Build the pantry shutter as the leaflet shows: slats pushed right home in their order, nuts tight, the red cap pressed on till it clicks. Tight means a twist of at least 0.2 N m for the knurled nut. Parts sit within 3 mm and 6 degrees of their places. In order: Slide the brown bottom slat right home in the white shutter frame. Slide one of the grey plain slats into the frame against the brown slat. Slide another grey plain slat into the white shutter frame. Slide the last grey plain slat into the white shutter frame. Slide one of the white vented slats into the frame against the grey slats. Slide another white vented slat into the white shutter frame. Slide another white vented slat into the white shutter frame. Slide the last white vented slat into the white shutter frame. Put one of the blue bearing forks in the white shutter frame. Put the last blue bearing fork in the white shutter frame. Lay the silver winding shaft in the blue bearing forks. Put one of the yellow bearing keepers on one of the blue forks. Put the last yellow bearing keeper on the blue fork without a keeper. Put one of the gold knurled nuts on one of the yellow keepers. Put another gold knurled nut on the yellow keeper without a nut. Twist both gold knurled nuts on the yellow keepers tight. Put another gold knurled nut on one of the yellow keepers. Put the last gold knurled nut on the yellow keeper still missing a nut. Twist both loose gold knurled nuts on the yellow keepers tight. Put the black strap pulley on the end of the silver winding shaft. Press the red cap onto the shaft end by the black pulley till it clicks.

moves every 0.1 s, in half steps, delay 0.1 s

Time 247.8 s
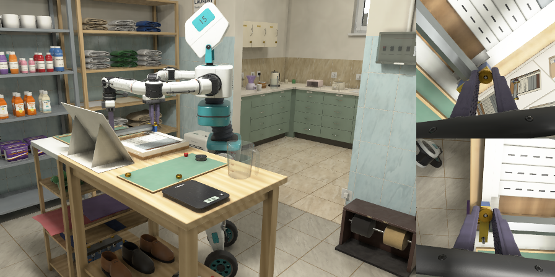C515 R421619769500600500417500444024e435552843 L370619719500600501516500401023e435555681

R500500502500606500500 L500500502500606500500
R500500502500606500500e500492498 L500500502500606500500
R500500502500606500500 L500500502500608500500
R500500502500606500500 L500500502500608500500
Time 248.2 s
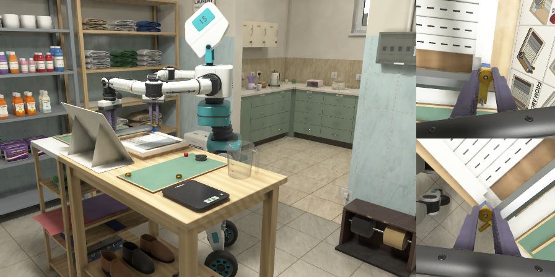C515 R421619769500600500402500520024e435551843 L370619718500600500441501420023e435555681

R500500502500606500500 L500500502500606500500
R500500502500604500500 L500500502500606500500e498496500
R502500502500604500500 L500500502500606500500
R502500502500606500500e500490500 L500500502500606500500
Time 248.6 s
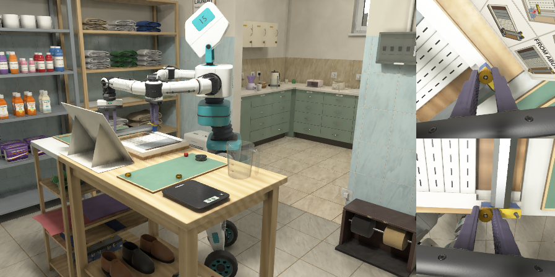C515 R421619769500600500445500584024e435550843 L370619718500600500401500487023e435555681

R502500502500606498500 L500500502500608500500
R502500500500606498500 L502500502500608500500
R502500500500606500500 L502500502500606500500
R502500500500604500500 L502500502500606500500
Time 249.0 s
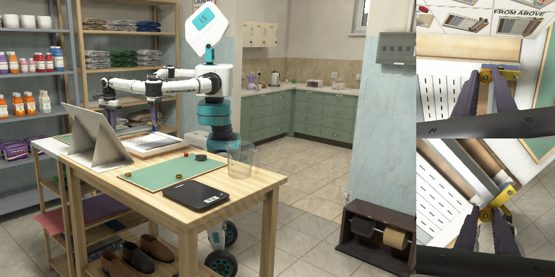C515 R421619769500600500532500595024e435548843 L370619718500600500429500571023e435555681

R502500500500604500500 L502500502500606500500e500498498
R500500500500606500500 L502500502500606500500
R500500500500602500514e502486502 L502500502500602500515
R500500500500576500508 L502500502500578498508
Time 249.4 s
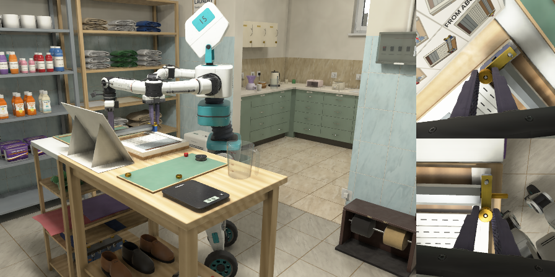C515 R421619769500600500585500552024e436548843 L370619718500600500491500600023e435555681

R500500500500548500500 L502500502500550498500
R500498500500524500500 L502500502500524500500
hold
hold
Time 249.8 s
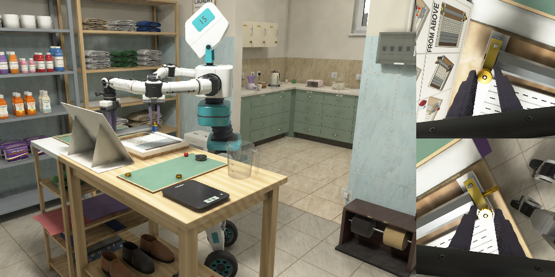C515 R421619769500600500599500514032e436546842 L370619719500600500533500595031e435555681

L500500498
hold
hold
R500500500500480500500 L500500500500480500500
R500500500500458500500 L500500500500458500500e498494500
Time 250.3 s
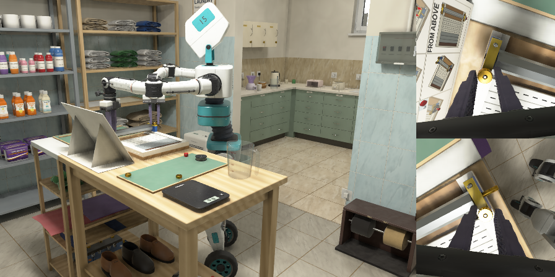C515 R421619769500600500599500515032e436546842 L370619719500600500531500595031e435555681

R500500500500430500500 L500500500500430500500
R500500500500406500500 L500498500500406500500
R500500500500396500500 L500500500500396500500
R500500500500396500500 L500500500500394500500e498498500
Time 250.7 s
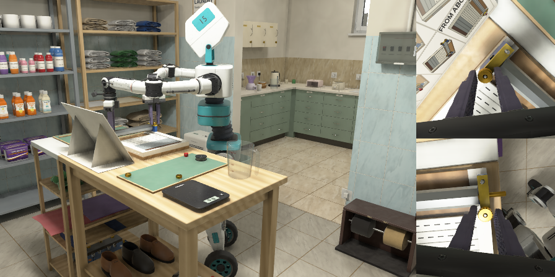C515 R421619769500600500580500560032e436547842 L370619719500600500483500599031e435555681

R500502500500396500500 L500500500500394500500
R500500500500394500500 L500500500500392500500
R500500500500394500500 L500500500500392500500e498498500
R500500500500394500500 L500500500500394500500
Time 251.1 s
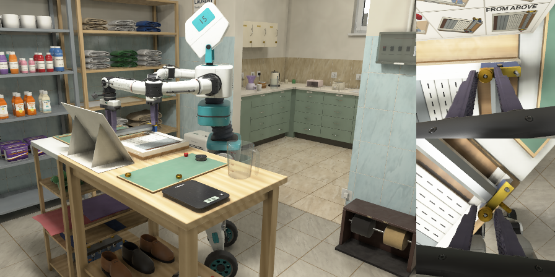C515 R421619769500600500514500599032e436548842 L370619719500600500417500556031e435555681

R500500500500394500500 L500500500500394500500
R500500500500396500500 L500500500500394500500e500500498
R500500500500396500500 L500500500500394500500
R500500500500394500500 L500500500500394500500
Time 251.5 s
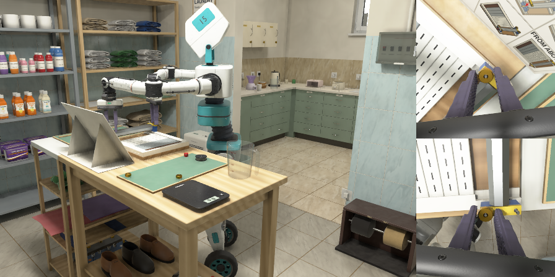C515 R421619769500600501439500579032e435549842 L370619719500600500402500479031e435555681

R500500500500394500500 L500500500500394500500e500498498
R500500500500396500500 L500500500500394500500
R500500500500396500500 L500498500500394500500
R500500500500394500500 L500500500500394500500e500498498
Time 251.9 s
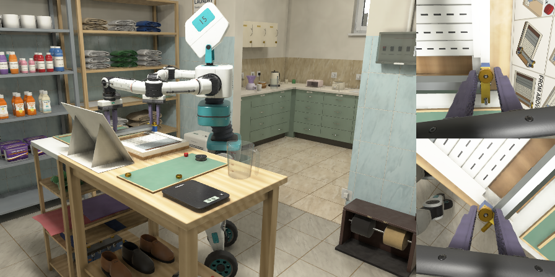C515 R421619769500600501401500511032e435550842 L370619719500600500447500415031e435555681

R500500500500394500500 L500500500502394500500
R500500500500396500500 L500500500502394500500
R500500500500396500500 L500500500500394500500
R500500500500394500500 L500500500500394500500e498496500
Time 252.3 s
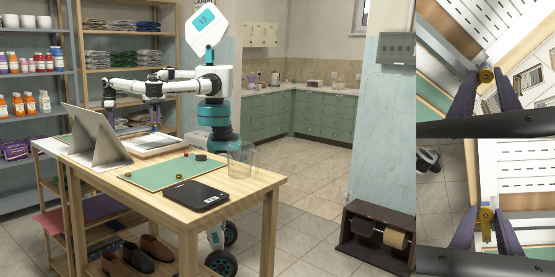C515 R421619769499600500422499437032e435551843 L370619719500600500525501403031e435555681

R500500502500394500500 L500500500500394500500
R500500502502396500500 L500500500500394500500
R500500500502396500500 L500500500500394500500
R500500498500394500500 L500500500500394500500e500496498
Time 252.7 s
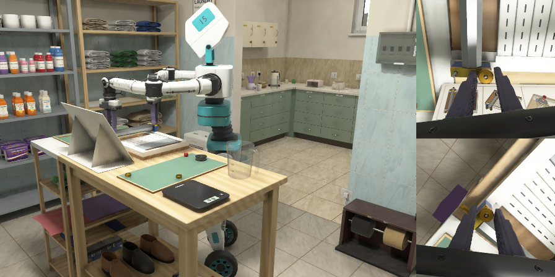C515 R421619769500600500491500400032e435552843 L370619719500600500587500451031e435555681

R500500500500394500500 L500500500500392500500
R500500500500400500486 L500500500500398502486
R500500500500424500500 L500500500500424500500
R500500500500454500500 L500500500500454500500
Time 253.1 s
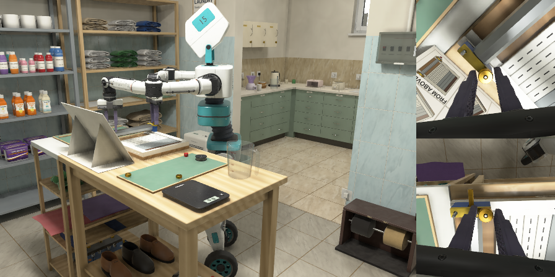C515 R421619769500600500564500423032e435552843 L370619719500600499596500527031e435555681

R500500500500496500500 L500500500500496500500
R500500500500534500500 L500500500500534500500
R500500500500570500500 L502500500500570500500e502494496
R500500500500594500500 L500500500500594500500
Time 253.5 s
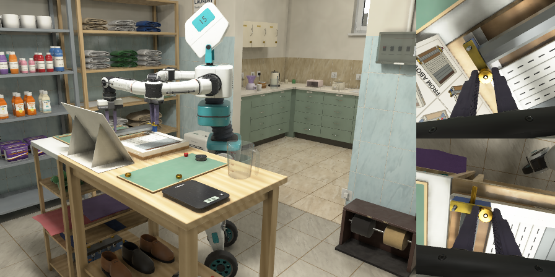C515 R421619769500600500570500428025e435552843 L370619719500600499594500535023e435556681

R500500500500604500490 L500500500500604500490
R500500500500604500500 L500500500500606500500
R500500500500604500500 L500500500500608500500e500496498
R500500500500606500500 L500500500500608500500
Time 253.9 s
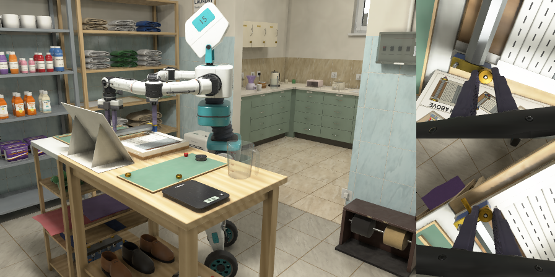C515 R421619769500600500502500400025e435552843 L370619719499600500592500461023e435556681

R500500500500606500500 L500500500500606500500
R500500502500606500500 L500500500500606500500
R500500502500606500500 L500500500500606500500e498496500
R500500502500606500500 L500500500500606500500
